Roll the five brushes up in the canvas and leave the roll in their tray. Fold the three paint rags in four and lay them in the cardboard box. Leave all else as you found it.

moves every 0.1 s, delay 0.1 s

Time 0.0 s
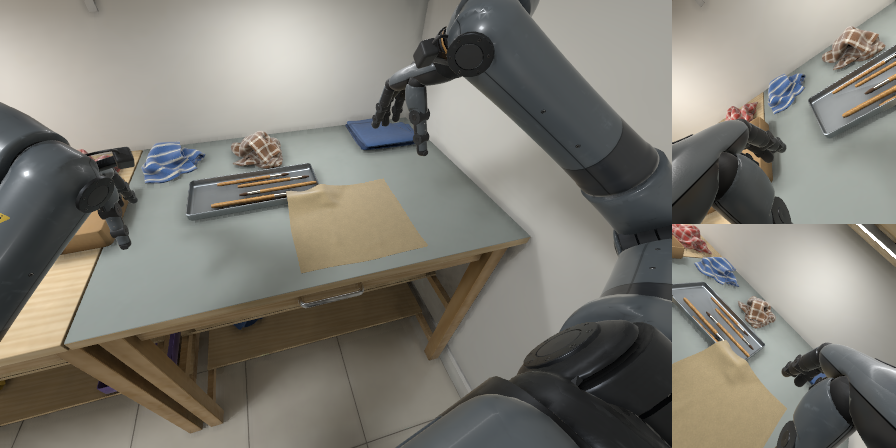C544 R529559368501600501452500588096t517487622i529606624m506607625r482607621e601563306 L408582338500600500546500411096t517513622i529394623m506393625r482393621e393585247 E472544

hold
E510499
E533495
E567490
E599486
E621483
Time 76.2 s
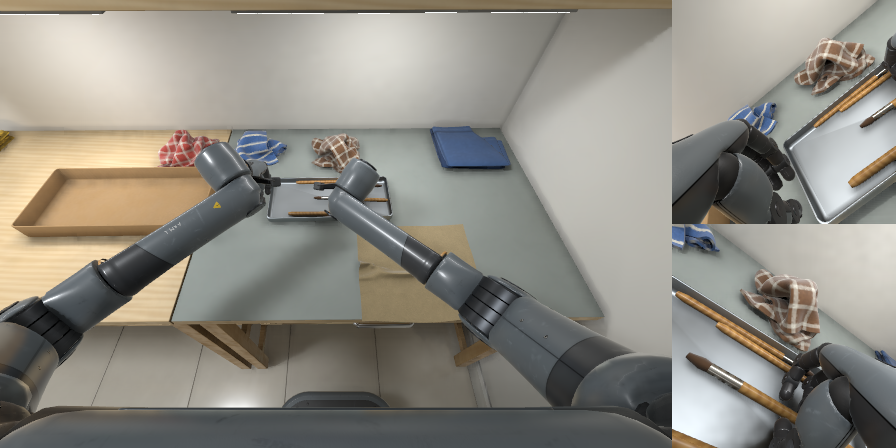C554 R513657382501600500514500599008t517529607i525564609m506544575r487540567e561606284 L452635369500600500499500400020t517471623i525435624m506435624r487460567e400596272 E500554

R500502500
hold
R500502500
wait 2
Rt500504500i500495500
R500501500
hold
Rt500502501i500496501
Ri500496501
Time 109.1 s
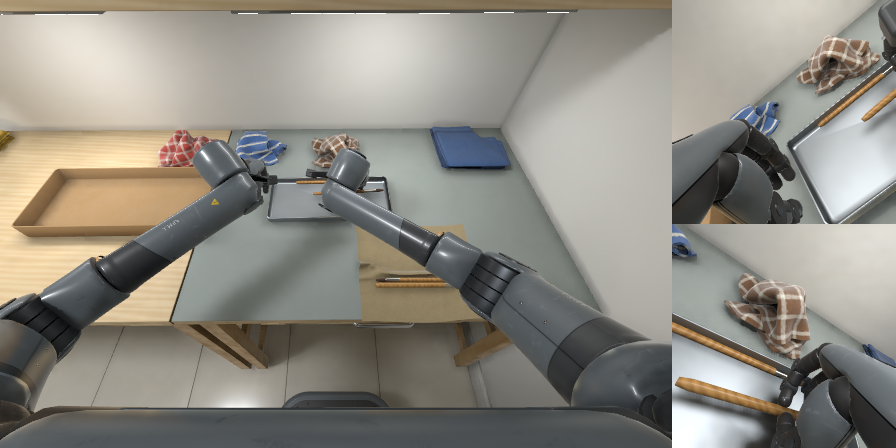C554 R511653386501600500525500597000t517535607i525555608m506544567r487541559e561599291 L451636371500600500499500400020t517471623i525435625m506435624r487460566e399595273 E500554

R499491500
R500494500
hold
hold
R500500500
R501498498
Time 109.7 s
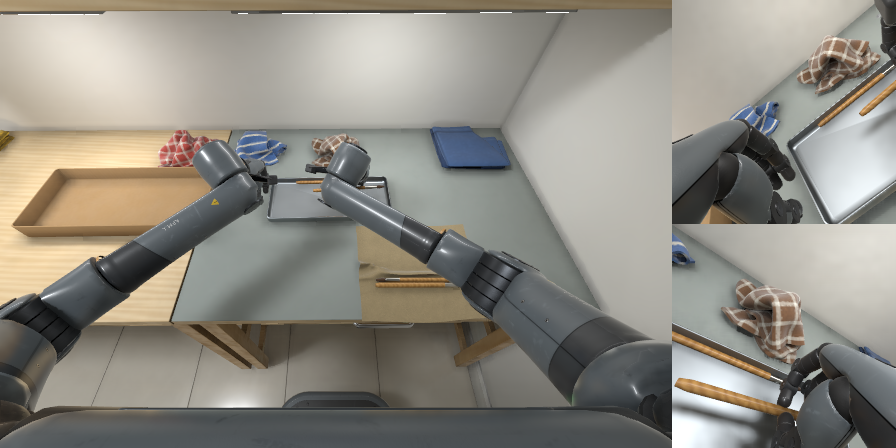C554 R511650386501600500525500597000t517535607i525555609m506544566r487541559e561599292 L451636371500600500499500400020t517471623i525435625m506435624r487460566e399595273 E500554

R507490487500501500500
R515484475500502500500 L501500499t500501500i500499499
R520488468500502500500 L510499498498500500500
R522496466500502500500 L519499496495500500500i500498500m500499500
R521502465e528511476 L522500497494500500500
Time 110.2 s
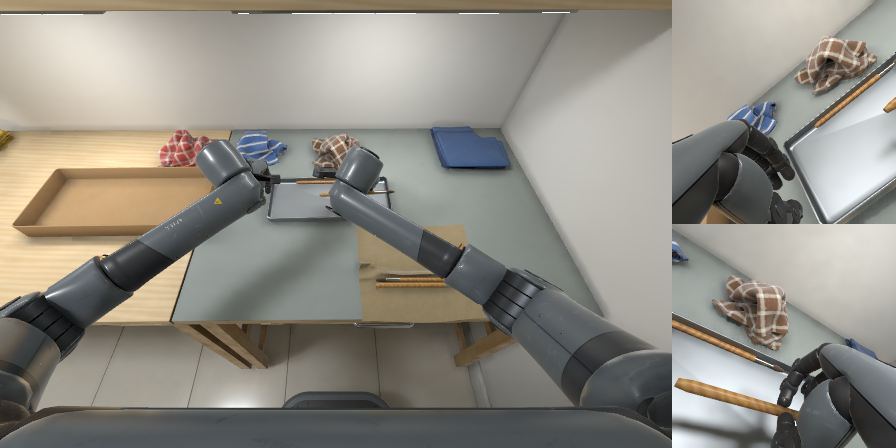C554 R517645375501600500528499596000t517535607i525555609m506544566r487541559e569603286 L453635370501600498499498400021t517472623i525435624m506435624r487460566e400596274 E500554

R521503465499501499500 L523501497494500500500t500501500
R520502464499501499500 L522499496494500500500m500499500
R519500464 L523499495494500500500t500502500i500499500m500499500
R519500464499501500500 L523499495495500500500t500501500
R520501464 L524500495495500500500t500501500i500498500m500499500
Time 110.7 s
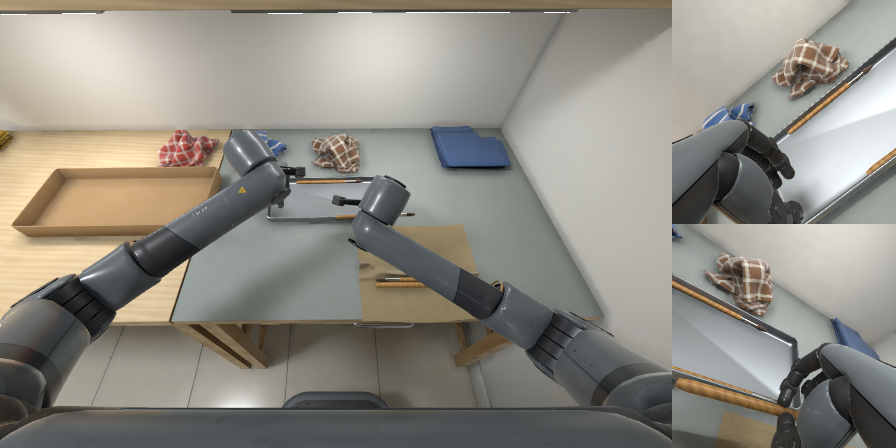C554 R528645356501600500529499596000t517535607i525555609m506544566r487541559e583608272 L466635368500599487499487401024t517474623i525433625m506433624r487460566e407596280 E500554

R520501465500501500500e523500471 L524501495494500500500i500499500m500499500
R519501466500502500500 L524500496494500500500t500501500i500499500m500499500
R518501465 L523500497494500500500m500499500e516496514
R519501464 L524500497494500500500t500502500i500499500m500499500
R519500465499501499500 L523501497494500500500m500499500
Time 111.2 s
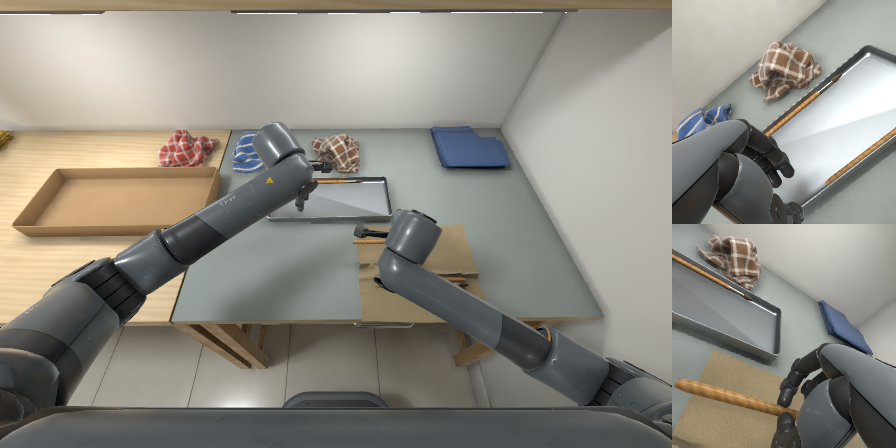C554 R538645337501600501531499595000t517535607i525555609m506544566r487541559e595608255 L478635365500597476499476403027t517475623i525432625m506432625r487460566e416596287 E500554

R520500465 L523501496494500500500i500499500m500499500
R520500465499501500500e521487467 L523500496495500500500i500499500m500499500
R519501466500501500500e521484468 L523500496495500500500
R515505474500501500500 L525503497
R512509484 L527506497
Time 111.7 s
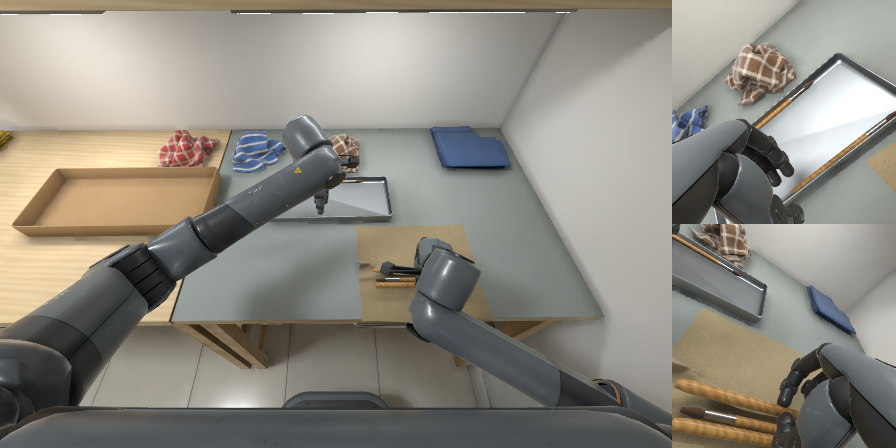C554 R549646319501600500533499594000t517535607i525555609m506544566r487541559e606602237 L491636363500594466499466406029t517476623i526430625m506430625r487460566e426595293 E500554

R510512488 L528509497
R508512490 L527509497500500500500
R505511493i500496498m500501499r500501499 L522508498
R502509497 L516506499
R500509500 L512506500
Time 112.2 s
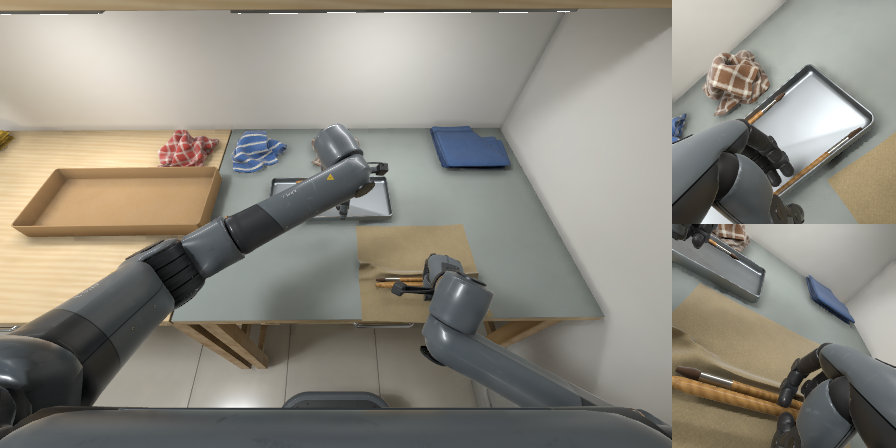C554 R553651314501600500533500594000t517535607i525555609m506545565r487542558e609598229 L504640362500594466500466406029t517476623i526430625m506430625r487460566e436595295 E500554

R499508500 L510505500
L506503500
hold
R500500500
hold
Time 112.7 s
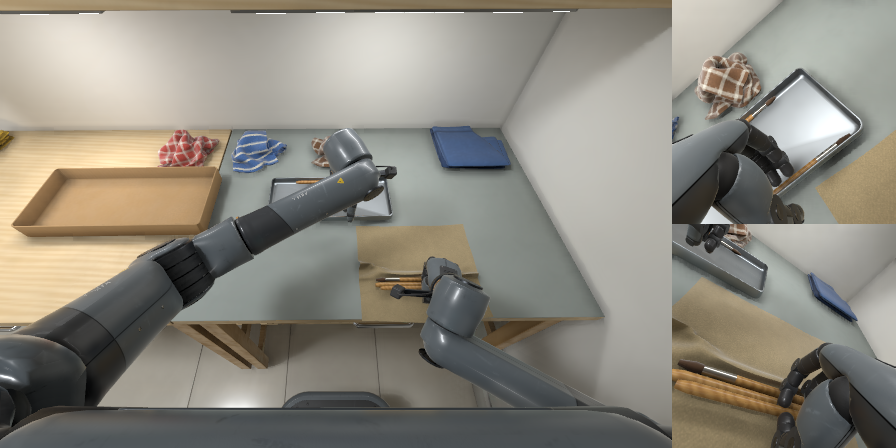C554 R553654314501600500533500594000t517535607i525554609m506545565r487542558e609599229 L508642362500594466499466406029t517476623i526430625m506430625r487460566e440595295 E500554

L499501500
R500501500 L499505499
Rt501502500i500497499 L499508497
R500501500t500501500i500499500 L500508498
Rt500499500i500501500 L500507499
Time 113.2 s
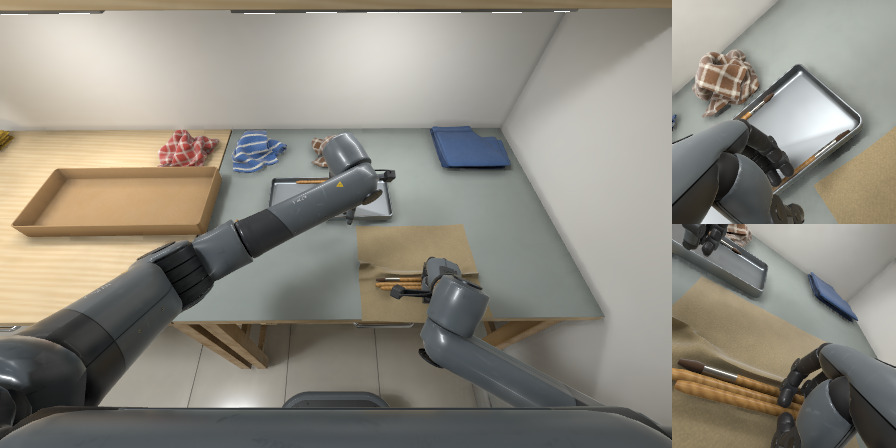C554 R553654314501600500533500594000t517535607i525554609m506545565r487542558e609599229 L507644361500594466499466406029t517476623i526430625m506430625r487460566e440596295 E500554

L500507500
Rt500498499i500502499 L500507500
Rt500497500i500503500
R500499500t500494500i501508500m500499502r500499502
R500494500m500499505r500499505 L500502501
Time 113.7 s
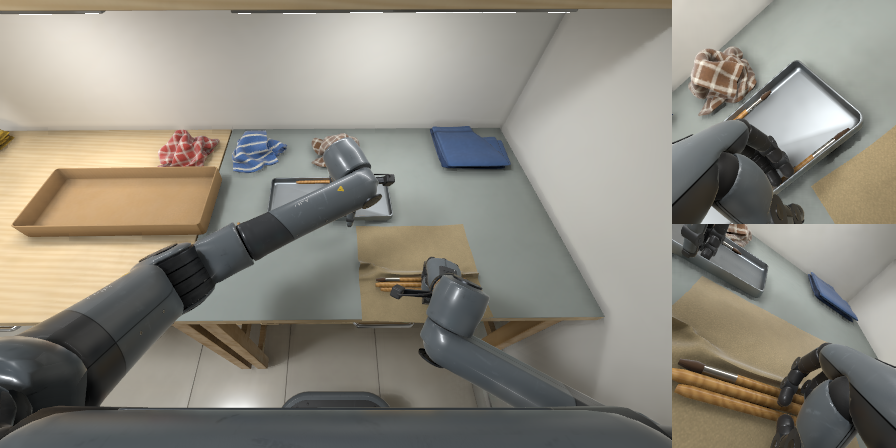C554 R553654314501600500533500594003t517532607i525558609m506545565r487542558e609599229 L508646361500594467499467406029t517476623i526431625m506430625r487460566e440597294 E500554

R500489501t500498500m500500506r500498506 L500502502i500499500
R500487501t500500501m500500506r500499505 L500501503
R499487503m500500505r500499504 L500501504
R498488509500498500500 L500500505i500497501
R497490514500496500500 L501500505
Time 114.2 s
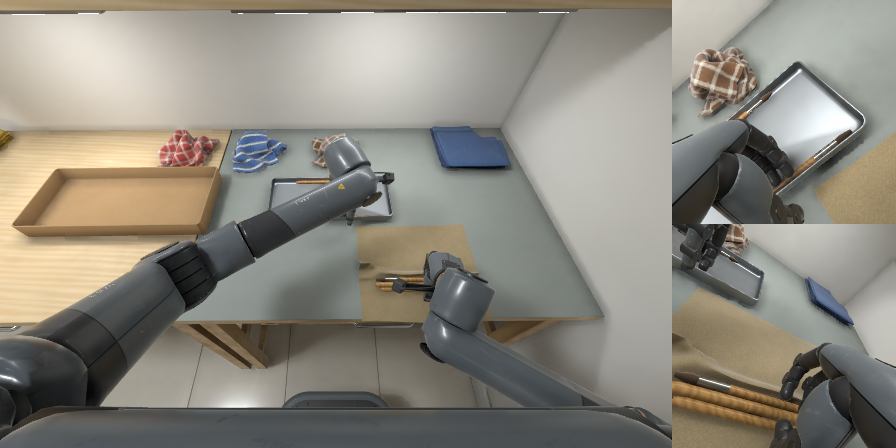C554 R552649315501600500533500594008t517529608i525564609m506544574r487540566e609599230 L508647363500594466499466406029t517476623i526431624m506430624r487460566e441596295 E500554

R496491517500495500500e502498517 L501499505
R496492517500495500500 L500498505i500501500
R496491516500495500500 L500498504
R496492515500495500500 L500498503
R498495510 L500499502
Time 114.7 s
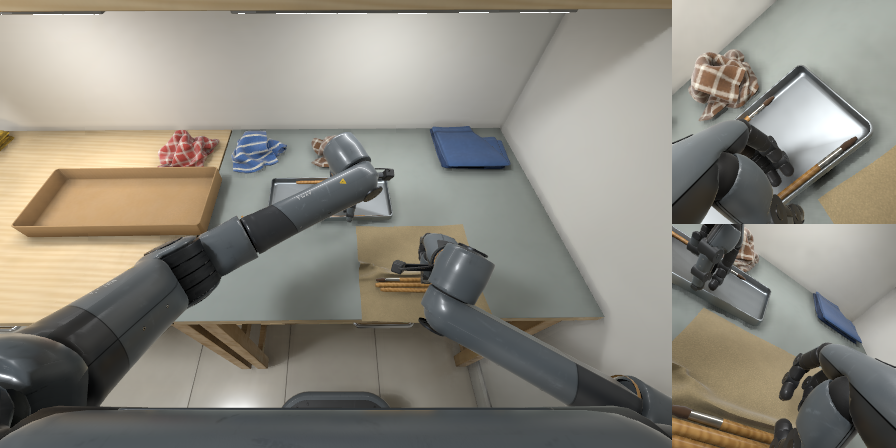C554 R550644324501600500524500597008t517529608i525564609m506544574r487540566e609599237 L508646365500594466499466406030t517476623i526430625m506430624r487460566e442595296 E500554

hold
R500499500
hold
hold
hold
L499498495
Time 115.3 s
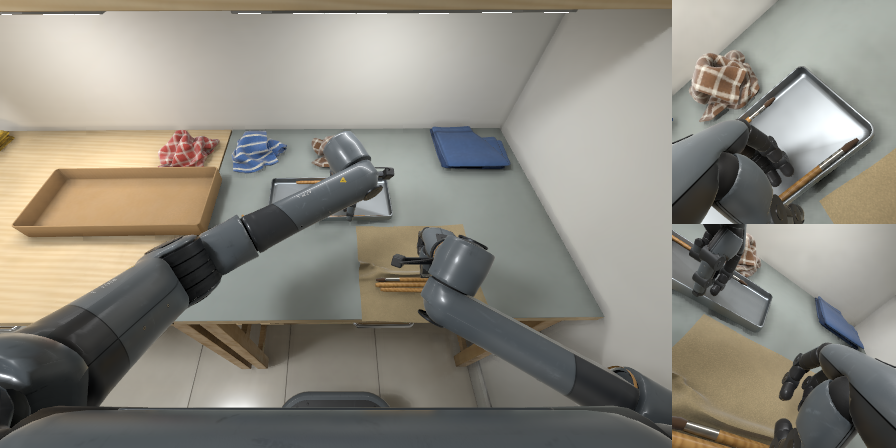C554 R550643325501600500523500597008t517529608i525564609m506544574r487540566e609599240 L508646366500594466499466406030t517476623i526430625m506430624r487460566e443595296 E500554

L499496490
L500496488
L500497488
L500501493e495501499
L500505498
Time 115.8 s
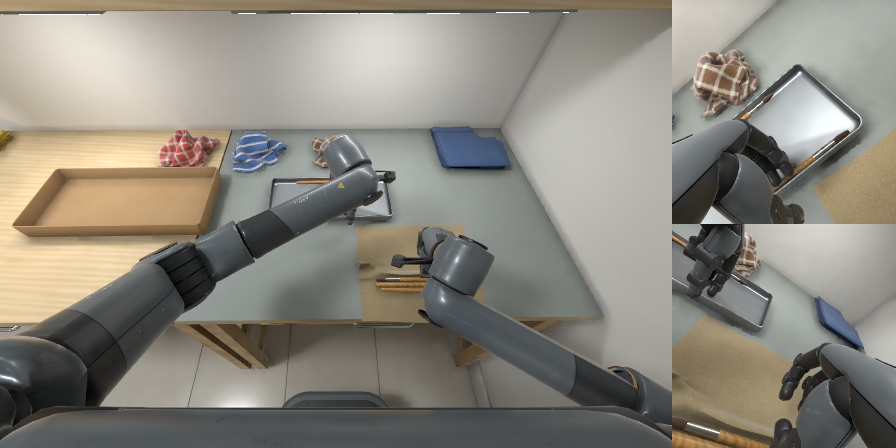C554 R550643325501600500523500597008t517529608i525564609m506544574r487540566e609599240 L508645361500594466499466406030t517476623i526430625m506430624r487460566e440597294 E500554

L500507500
L501507499
L501505499
Li500500499
hold
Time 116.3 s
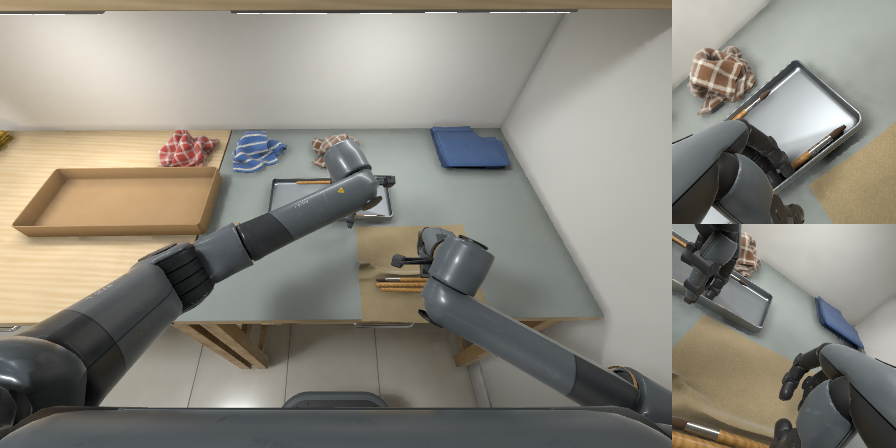C554 R550643325501600500523500597008t517529608i525564609m506544574r487540566e609599240 L508647361500594466499466406029t517476623i526431625m506430624r487460566e440597294 E500554

hold
L500502501i500499500
L500502502m500498501
L500502503i500498501
L500503504
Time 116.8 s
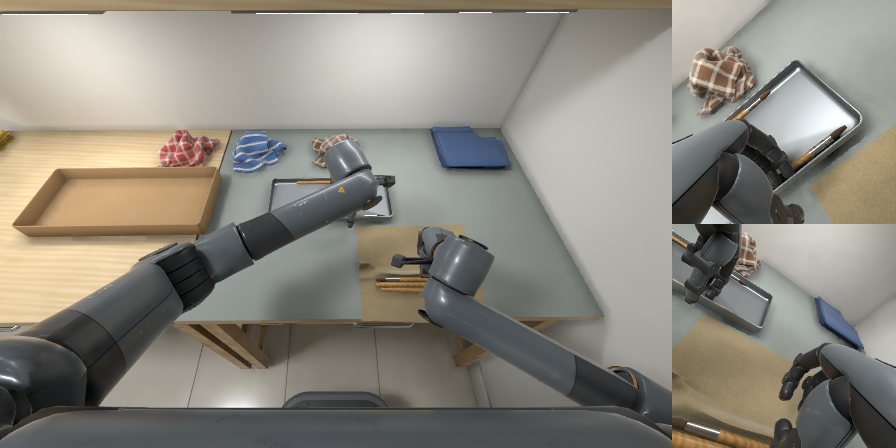C554 R550643325501600500523500597008t517529608i525564609m506544574r487540566e609599240 L508647362500594467499467406028t517476623i526431624m506431624r487460566e440597295 E500554

L500503505m500497501
L500503505
L499504505i500495501m500495501
L499504505
Li501493502m500495502
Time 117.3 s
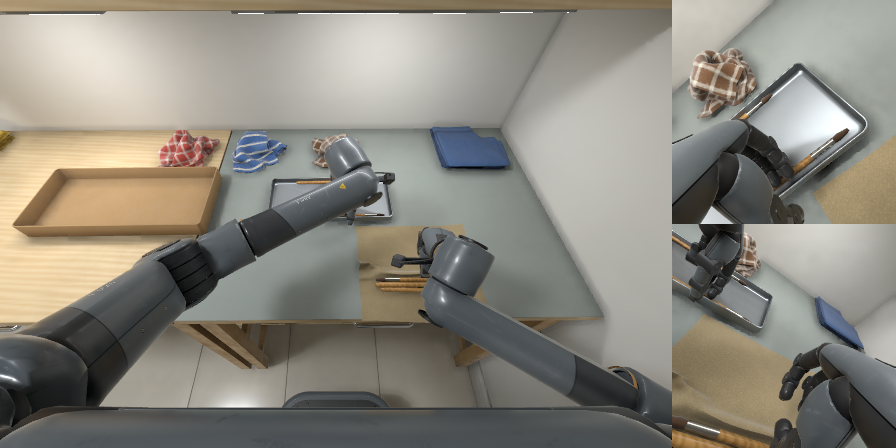C554 R550643325501600500523500597008t517529608i525564609m506544574r487540566e609599240 L508647364500594467499467406027t517476623i525433624m506432624r487460566e442596296 E500554

hold
L499505500i501492502
hold
Li501491501
hold
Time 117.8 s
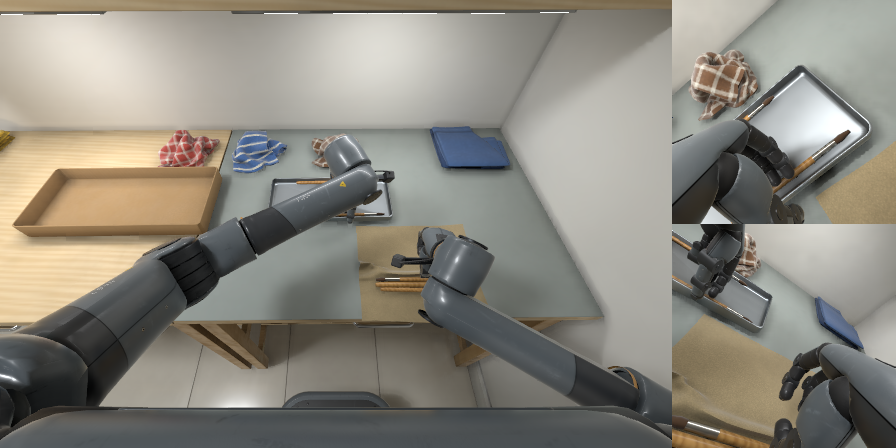C554 R550643326501600500523500597008t517529608i525564609m506544574r487540566e609599240 L508647365500594467499467406028t517476623i525433624m506430625r487460566e442595296 E500554

L499501499
L500495498i501490501
L500495496504500500500i501493501
L500498494511500500500i500503500m500501500
L499502492515500500500i499506499m500502499
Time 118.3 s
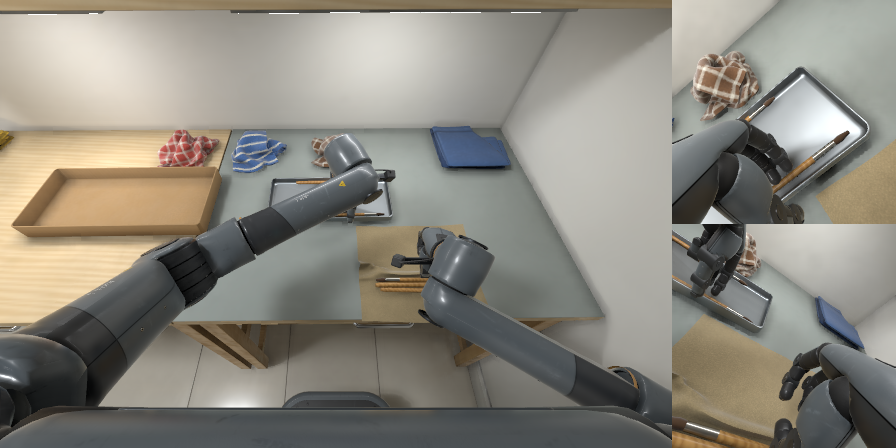C555 R550643325501600500523500597008t517529608i525564609m506544574r487540566e609599239 L508645363500595469499469405035t517476623i526423625m506427626r487460566e440596295 E500554

L500502492516500500500i499506499m500503499
L500503493516500500500
L500503493515500500500
L500505495510500500500i500501500
L500507497
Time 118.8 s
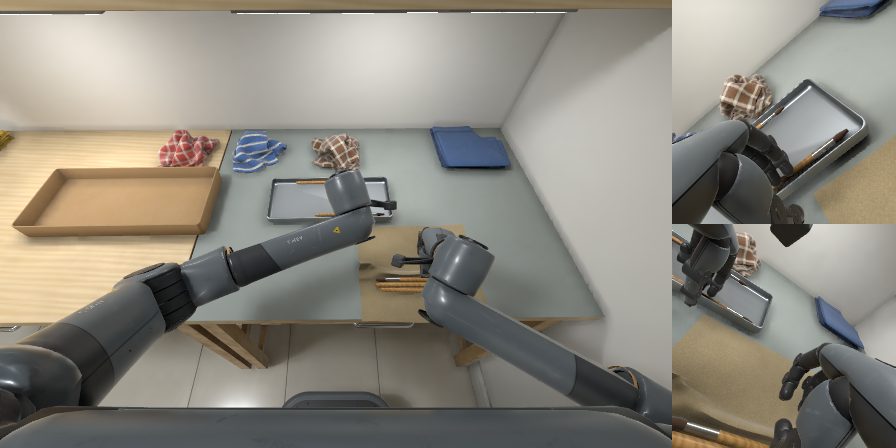C554 R550643325501600500523500597008t517529608i525564609m506544574r487540566e609599240 L508647360500600497499497400030t517476623i526429624m506430625r487460566e433602288 E500554

L499509499
L499509500t500502500i500498500m500498500e499499501
L500506501
L499502502
L499502502t500503500i500496500m500494500
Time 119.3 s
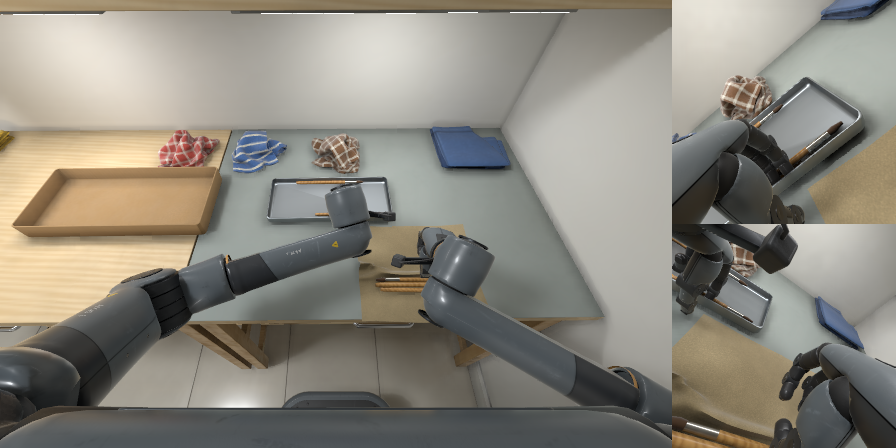C554 R550643325501600500523500597008t517529608i525564609m506544574r487540566e609599240 L508650360500600501499501400031t516477623i526429624m506431624r487460566e432603287 E500554

L500502504t500502500
L500502504t500504500i500495500m500492501
L500502503t500502500i500497500
L499502502t500504500i500497500m500492501
L500501503t500502500i500499500m500496500
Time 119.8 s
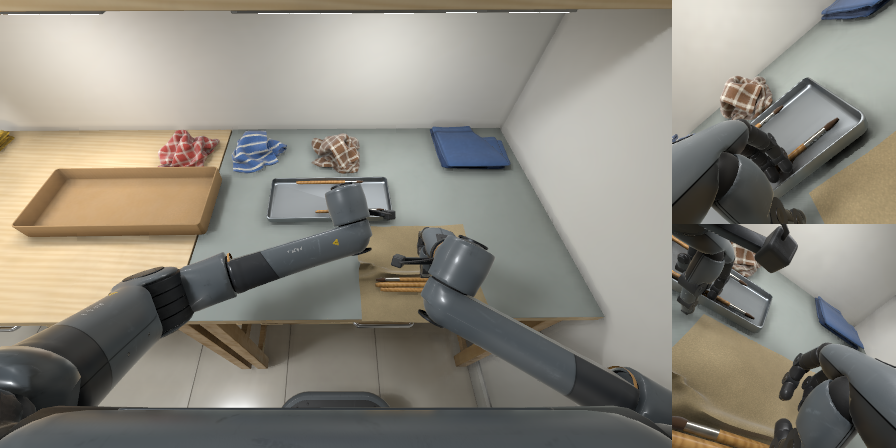C554 R550643325501600500523500597008t517529608i525564609m506544574r487540566e609599240 L508650361500600500499500400041t516481623i526424624m506424624r487460566e432602288 E500554

L500500503t501504500i500497500m500495500
L500500502t501502500m500497500
L500500502t500504500i500495500m500496500
L501500502i500498500
L500500502t500503500i500497500m500497500
